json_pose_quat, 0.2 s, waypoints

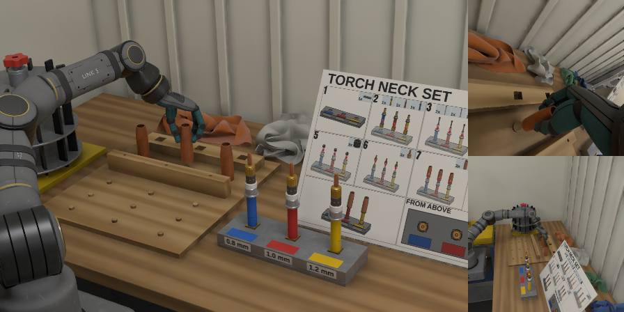R 619 95 93, 0 0 -100, 64 -77 0, 19, tips 10 25 106, 20 56 106, 2 57 106. Base. Camera -610 -789 792, 76 47 -45, 51 -86 -5
{"arm": {"position": [0.619, 0.095, 0.093], "rotation": [0.001, -0.940, -0.341, 0.001], "gripper": 0.019, "thumb": [0.010, 0.025, 0.106], "index": [0.020, 0.056, 0.106], "middle": [0.002, 0.057, 0.106]}, "base": [0.000, 0.000, 0.000]}

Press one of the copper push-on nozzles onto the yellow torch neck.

{"arm": {"position": [0.599, 0.047, 0.134], "gripper": 0.004, "thumb": [0.010, 0.042, 0.101], "index": [0.019, 0.049, 0.105], "middle": [0.003, 0.047, 0.102]}}
